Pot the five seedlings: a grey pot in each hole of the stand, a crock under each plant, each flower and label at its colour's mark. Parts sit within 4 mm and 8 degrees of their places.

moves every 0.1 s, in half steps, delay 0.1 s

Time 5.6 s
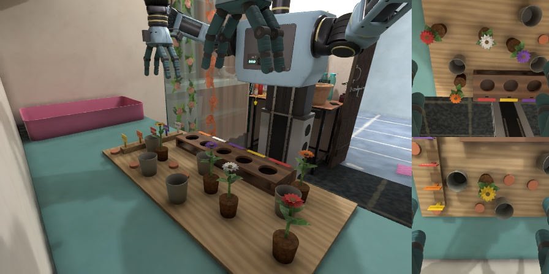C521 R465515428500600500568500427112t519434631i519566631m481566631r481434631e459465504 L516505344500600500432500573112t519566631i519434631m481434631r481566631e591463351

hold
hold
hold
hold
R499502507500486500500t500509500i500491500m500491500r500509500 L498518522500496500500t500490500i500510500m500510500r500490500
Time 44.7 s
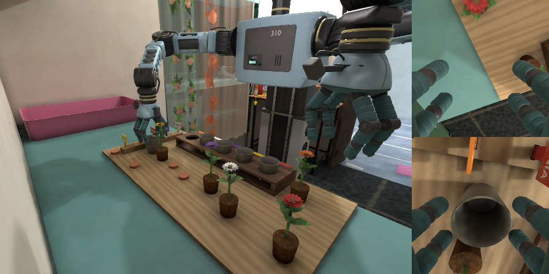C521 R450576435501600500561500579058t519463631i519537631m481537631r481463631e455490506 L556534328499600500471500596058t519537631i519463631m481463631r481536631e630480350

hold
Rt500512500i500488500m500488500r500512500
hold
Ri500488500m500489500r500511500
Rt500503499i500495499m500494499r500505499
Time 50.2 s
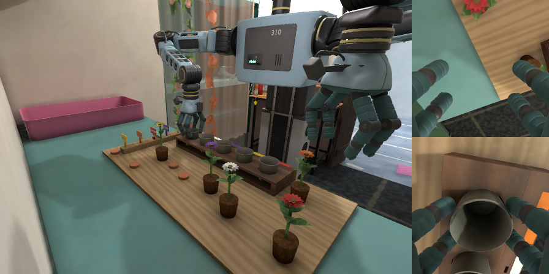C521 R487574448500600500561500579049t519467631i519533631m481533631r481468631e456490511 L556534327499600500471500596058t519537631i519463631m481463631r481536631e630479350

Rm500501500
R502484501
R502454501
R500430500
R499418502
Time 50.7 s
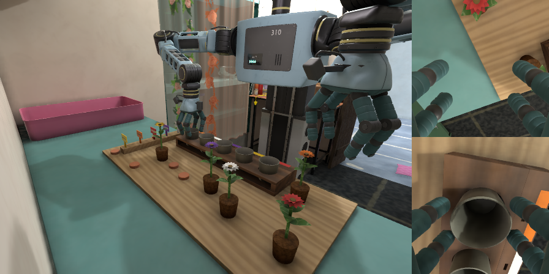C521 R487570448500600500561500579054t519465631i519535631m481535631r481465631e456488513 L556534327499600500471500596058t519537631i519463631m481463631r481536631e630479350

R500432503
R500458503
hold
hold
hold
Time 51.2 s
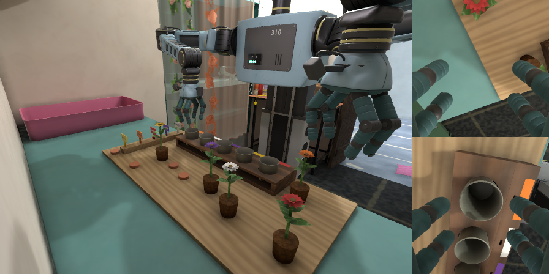C521 R487559448500600500561500579054t519465631i519535631m481535631r481465631e456485515 L556534327499600500471500596058t519537631i519463631m481463631r481536631e630479350

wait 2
Rt500496501i500505501m500505501r500495501
Rt500486502i500515502m500515502r500485502
Rt500479502i500525502m500523502r500475502
Rt500474500i500526500m500526500r500473500
Rt500482498i500520498m500520498r500480498
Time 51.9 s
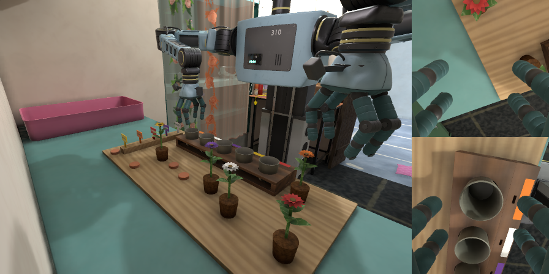C521 R487559448500600500561500579086t519449633i519551633m481550633r481449633e456485515 L556534327499600500471500596058t519537631i519463631m481463631r481536631e630479350

Rt500489498
hold
hold
R501482488
R500464470t499506500i500494500m500494500r500506500
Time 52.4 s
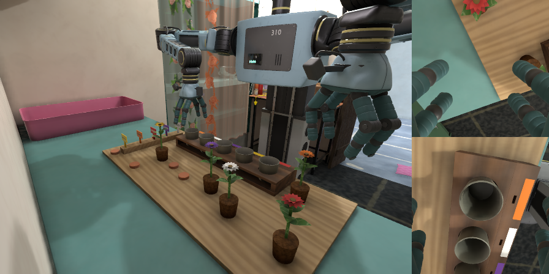C521 R487559448500600500561500579112t519434631i519566631m481566631r481434631e456485515 L556534327499600500471500596058t519537631i519463631m481463631r481536631e630479350

R497458429t499512500i500488500m500488500r500512500
R493466391t500512500i500488500e492474390
R492480360t500511500i500489500m500489500r500511500e498480359
R493490345t500511500i500489500m500490500r500511500e508488352
R494496341t500511497i500489498m500489499r500511499e521500352
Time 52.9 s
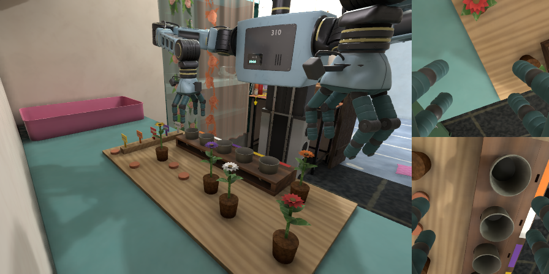C521 R486553429500600501561499579089t519448631i519553631m481553632r481447631e455480493 L556534327500600500471500596058t519537631i519463631m481463631r481536631e630479350

R494504341t500511491i500489493m500490494r500511493
R495524347t500514485i500488487m500489488r500511487
R494550358t500515483i500484482m500484482r500516482
R496588388t500512487i500486485m500486484r500514485
R496614421t500509491i500489489m500489488r500511489
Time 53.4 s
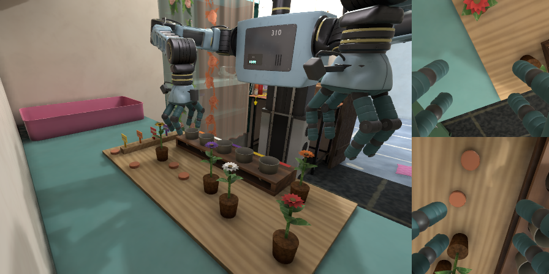C521 R485558396501600502561498579048t519469615i519533618m481534619r481466619e464486465 L556534327499600500471500596058t519537631i519463631m481463631r481536631e630479350

R496616459t500507496i500491494m500491493r500509493
R497596485t500503498i500494496m500493496r500507496
R498560499t500503499i500498498m500497498r500502498
R499530504i500498499m500498499r500502499
Ri500498499m500498499r500502499
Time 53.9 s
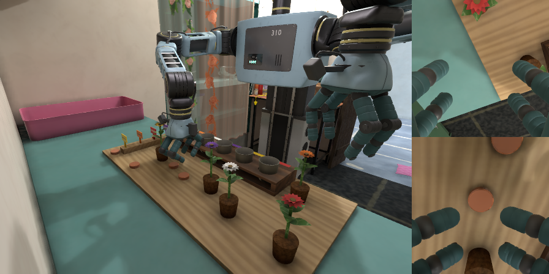C521 R484577388501600501561499579030t519477609i519523609m481523610r481477610e468496459 L556534327499600500471500596058t519537631i519463631m481463631r481536631e630479350

Rt500503499i500495498m500495498r500505498
Rt500501500i500499500m500499500r500501500
hold
hold
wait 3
R499520504
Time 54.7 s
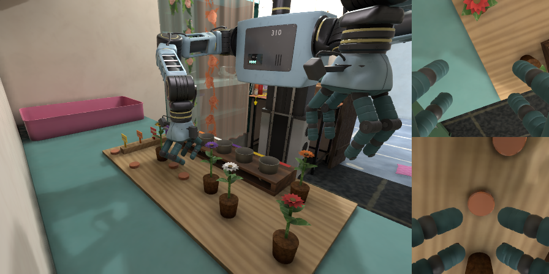C521 R484578389500600500561500579026t519479609i519521609m481522609r481479609e468496459 L556534327499600500471500596058t519537631i519463631m481463631r481536631e630479350

R499544504
R499562504
R499566504
R500560503
R502552504
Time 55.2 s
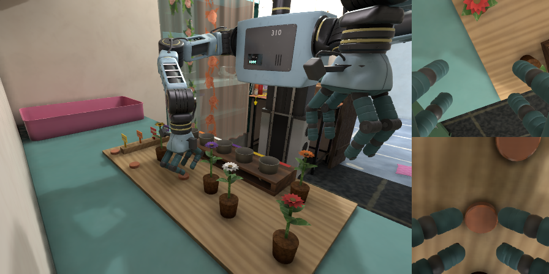C521 R484589389501600500561500579026t519479609i519521609m481522609r481479609e470502458 L556535327499600500471500596058t519537631i519463631m481463631r481536631e630479350

R500532503
R500516503
hold
Rt500505500i500495500m500495500r500505500
hold
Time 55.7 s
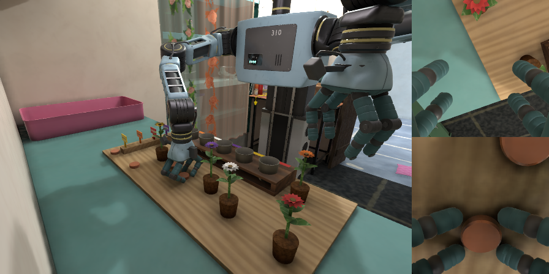C521 R484593389500600500561500579025t519480609i519521609m481521609r481479609e472504457 L556534327499600500471500596058t519537631i519463631m481463631r481536631e630479350

Rt500505500m500495500
Rt500505500i500495500m500495500r500505500
Ri500495500m500495500r500505500
Rt500501499i500498499m500498499r500502499
Rt500501499i500498498m500497498r500502498
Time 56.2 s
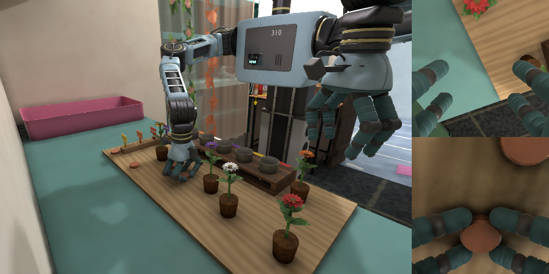C521 R484593389500600500561500579012t519486609i519514609m481515609r481485609e472504457 L556534327499600500471500596058t519537631i519463631m481463631r481536631e630479350

Rm500498498r500502498
hold
hold
R500468503
R500434503i500499500
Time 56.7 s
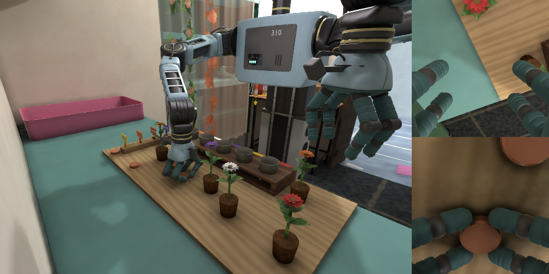C521 R484592389500600500561500579012t519486608i519514608m481514608r481486608e471504457 L556535327499600500471500596058t519537631i519463631m481463631r481536631e630479350

R500390503
R505364504e479424511
R528356509
R557364514
R597396522
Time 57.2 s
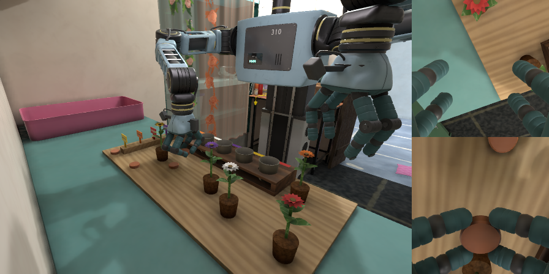C521 R488567390500600499561501579012t519486608i519514608m481514608r481486608e467489461 L556534327499600500471500596058t519537631i519463631m481463631r481536631e630479350

R628430528
R648464534503500500500
R657486536
R657506536
R645524534
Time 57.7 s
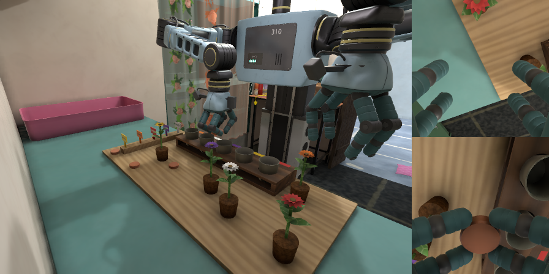C521 R517559395499600500561501579012t519486608i519514608m481514608r481486608e472484454 L556534327499600500471500596058t519537631i519463631m481463631r481536631e630479350

R610546527
R569564518
R533572510
R512566507i500498499m500499500
R505544504
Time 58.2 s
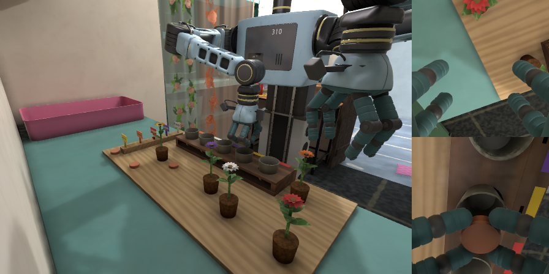C521 R532571399500600500561500579012t519486608i519514608m481514608r481486608e478491448 L556534327499600500471500596058t519537631i519463631m481463631r481536631e630479350

R502522504
R500506503
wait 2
Ri500499499r500501499
Ri500499500m500499500r500501500
Rt500499500i500501500m500501500r500499500
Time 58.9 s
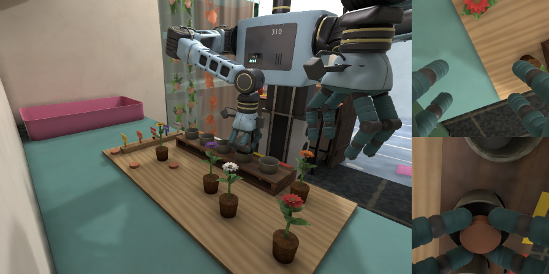C521 R532574399500600500561500579012t519486608i519514608m481515609r481486608e479492447 L556534327499600500471500596058t519537631i519463631m481463631r481536631e630479350

Rt500496500i500503500m500504500r500497500
Rt500495500i500505500m500505500r500495500
hold
hold
Rt500499500
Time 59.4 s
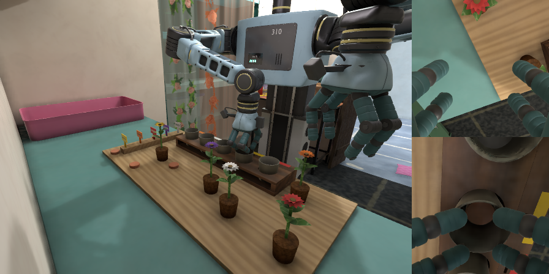C521 R532574399500600500561500579021t519481608i519519609m481519609r481481608e479492447 L556534327499600500471500596058t519537631i519463631m481463631r481536631e630479350

hold
Rt500499500
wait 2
R500468503t500500501r500499501
R498436503t500500501
R488404503500498500500
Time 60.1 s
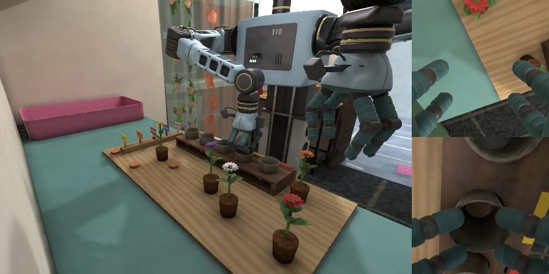C521 R532571399500600500561500579023t519480609i519519609m481520609r481480609e478490448 L556535327499600500471500596058t519537631i519463631m481463631r481536631e630479350

R468398505500496500500t500498500i500502500m500502500r500498500
R425412508500488500500
R383436513500480500500
R349462515502474501500
R337482518502474501500
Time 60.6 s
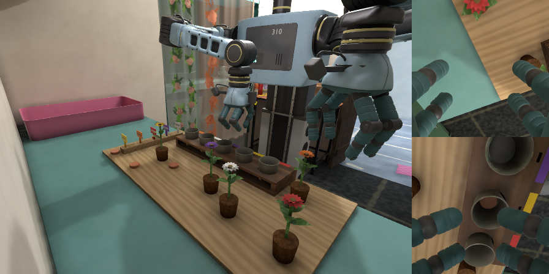C521 R519554400500600499555500583026t519478609i519521609m481521609r481478609e468482459 L556535327499600500471500596058t519537631i519463631m481463631r481536631e630479350

R331492518502472501500
R331498518502472501500
R330500517500472500500
R330500517500472500500e475502562
R328500519499472502500
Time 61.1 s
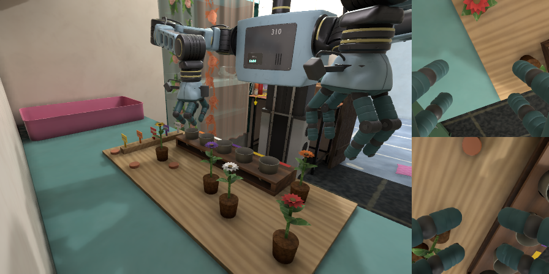C521 R484553403501600500537500593027t519478609i519521609m481522609r481478609e459483476 L556534327499600500471500596058t519537631i519463631m481463631r481536631e630479350

R331504518500472503500
R336522519500474503500
R345546517500476503500
R373584513499480502500
R409614510498486503500
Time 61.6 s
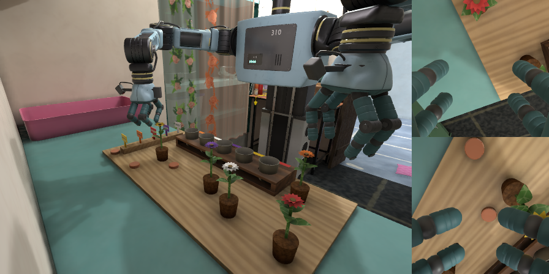C521 R450557406501600500519499598027t519478609i519521609m481522609r481478609e457487480 L556534327499600500471500596058t519537631i519463631m481463631r481536631e630479350

R448620508499492504500
R476602504499496504500
R495564504
hold
hold
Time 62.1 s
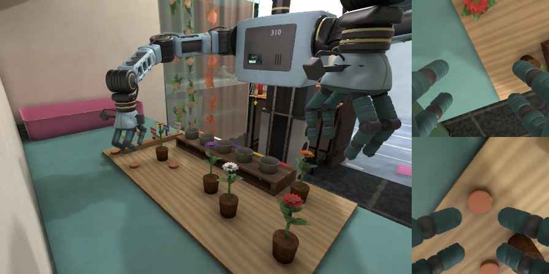C521 R440577407501600501514499599027t519478609i519521609m481522609r481478609e459497477 L556534327499600500471500596058t519537631i519463631m481463631r481536631e630479350

hold
R502500501
hold
R502512501
R502534501
R502554501
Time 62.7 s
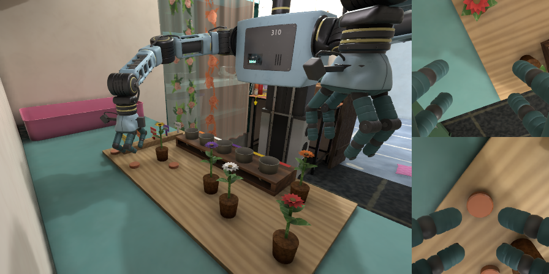C521 R440578407500600500514500599027t519478609i519521609m481522609r481478609e459498476 L556534327499600500471500596058t519537631i519463631m481463631r481536631e630479350

R500564500
R502564501
R500556503
R500542503
hold
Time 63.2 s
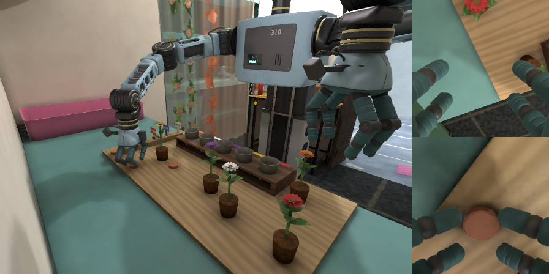C521 R440591406500600501514499599027t519478609i519521609m481522609r481478609e462505473 L556534327499600500471500596058t519537631i519463631m481463631r481536631e630479350

hold
hold
Rt500505500i500495500m500495500r500505500
hold
hold
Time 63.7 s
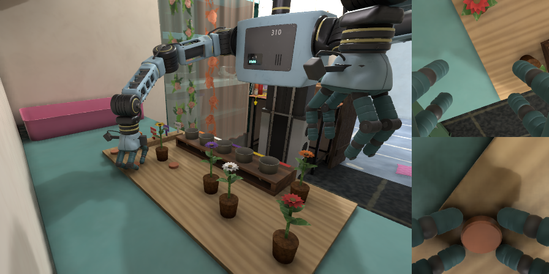C521 R440593406500600500514500599020t519482609i519518609m481519609r481481609e462505473 L556534327499600500471500596058t519537631i519463631m481463631r481536631e630479350

Rt500505500i500495500m500495500r500505500
Rt500504500i500495500m500495500r500505500
Rt500501500i500499500m500499500r500501500
Rt500501499i500498498m500498498r500502498
hold
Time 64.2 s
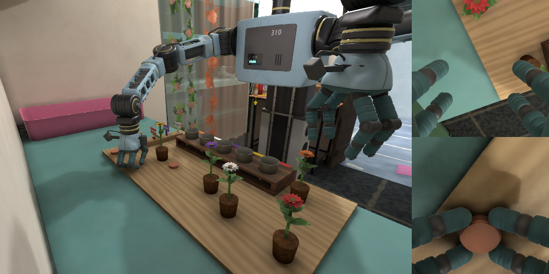C521 R440593406500600500514500599013t519485609i519514609m481515609r481485609e462505473 L556534327499600500471500596058t519537631i519463631m481463631r481536631e630479350

Rt500502499i500497499m500497499r500503499
hold
hold
R500470503
R500438503
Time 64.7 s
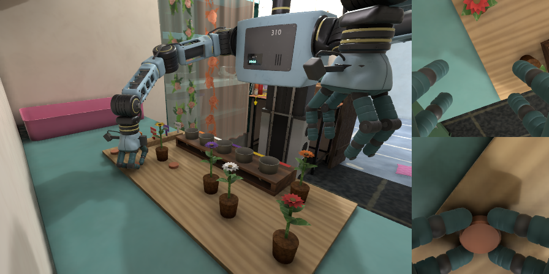C521 R440592406500600500514500599011t519486608i519513608m481514609r481486608e462505473 L556534327499600500471500596058t519537631i519463631m481463631r481536631e630479350

R500394503
R503366502
R510348503e482418527
R526346505e485422529
R558362510e490428533
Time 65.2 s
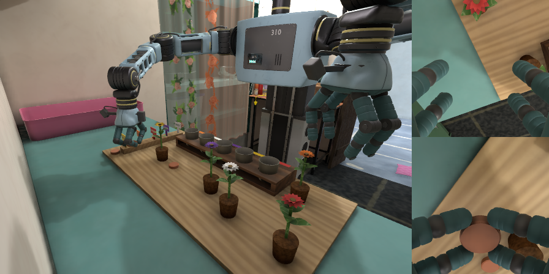C521 R442566406499600499514501599011t519486608i519513608m481514609r481486608e458491479 L556534327499600500471500596058t519537631i519463631m481463631r481536631e630479350

R593388514e494442528
R626424517
R646456520
R659480520
R661492521
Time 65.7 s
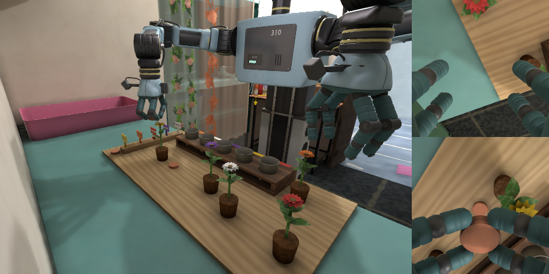C521 R466551409499600499514501599011t519486608i519513608m481514609r481486608e457482484 L556534327499600500471500596058t519537631i519463631m481463631r481536631e630479350

R662498519
R661500521
R664504521
R661512521
R649532520
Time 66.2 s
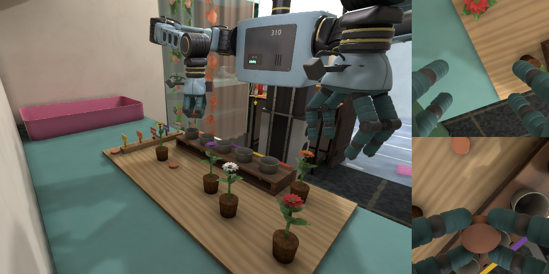C521 R499551413499600500514500599011t519486608i519513608m481514609r481486608e459480476 L556534327499600500471500596058t519537631i519463631m481463631r481536631e630479350

R628554518e532518426
R589582513
R547602508
R519600505
R505582504
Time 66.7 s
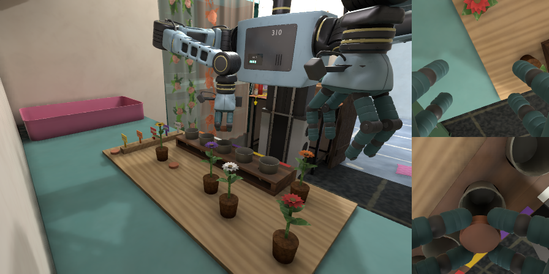C521 R517567415499600501514499599011t519486608i519513608m481514609r481486608e464487464 L556535327499600500471500596058t519537631i519463631m481463631r481536631e630479350

R502550504
R502524504
hold
Rt500501500m500497498
hold
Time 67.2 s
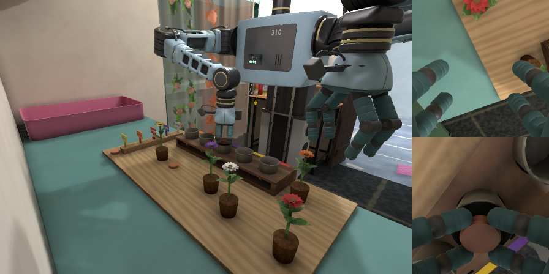C521 R517574415500600500514500599011t519486608i519513608m481514609r481486609e465491463 L556534327499600500471500596058t519537631i519463631m481463631r481536631e630479350

hold
Ri500499499m500499499r500501499
Rt500500499i500501500m500500501r500500499
Rt500498500i500502500m500503500r500498500
Rt500495500i500504500m500505500r500496500
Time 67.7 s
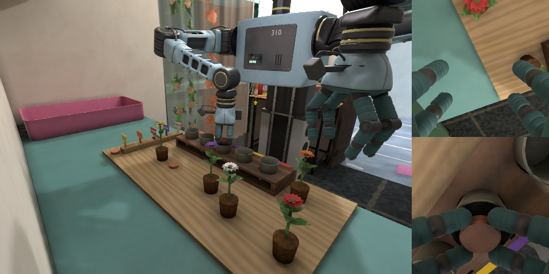C521 R517574415500600500514500599013t519485608i519514609m481515609r481485608e465491463 L556534327499600500471500596058t519537631i519463631m481463631r481536631e630479350

Ri500504500r500495500
hold
Rt500498500i500503500
hold
Ri500502500
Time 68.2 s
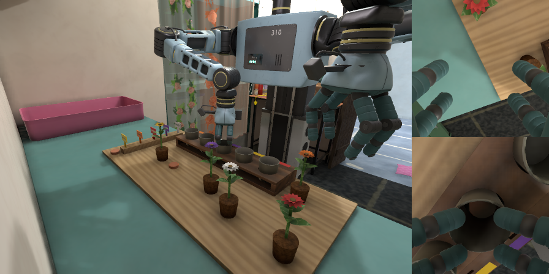C521 R517574415500600500514500599023t519480609i519519609m481519609r481480608e465491463 L556534327499600500471500596058t519537631i519463631m481463631r481536631e630479350

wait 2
R498482503
R492466507500502500500t500498500i500502500m500502500r500498500
R470462525500508500500
R443472547500516500500
R411484573500524500500
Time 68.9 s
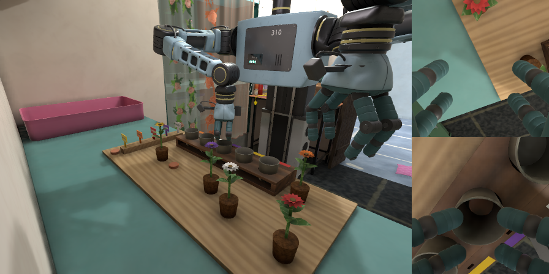C521 R515569417500600500516500599026t519479609i519521609m481521609r481479609e462488469 L556535327499600500471500596058t519537631i519463631m481463631r481536631e630479350

R385492590500530500500
R372496600500534500500e461486662
R368498605500536500500e478488665
R368500605502536501500e494494668
R367500607503536500500e512500661
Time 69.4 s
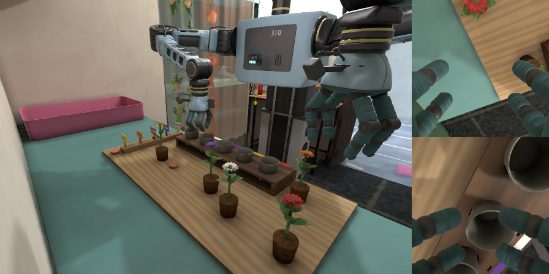C521 R490568435500600499538501593027t519478609i519522609m481521609r481478609e455485501 L556534328499600500471500596058t519537631i519463631m481463631r481536631e630479350

R367502607503536500500
R367502607503536500500
R365504605502536501500
R365506605502536501500
R370518602502536501500
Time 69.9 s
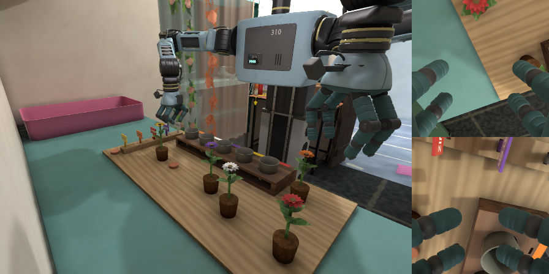C521 R463568456501600499560500580027t519478609i519522609m481521609r481478609e462488531 L556534328499600500471500596058t519537631i519463631m481463631r481536631e630479350

R384532595502532501500
R415550571503524502500
R446558544502514504500
R476546522
hold
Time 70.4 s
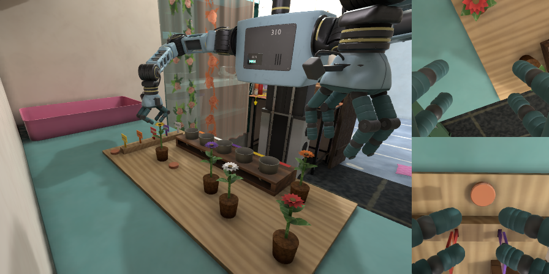C521 R443576471501600499574500568027t519478609i519522609m481521609r481478609e466491538 L556534328499600500471500596058t519537631i519463631m481463631r481536631e630479350

hold
hold
hold
hold
hold
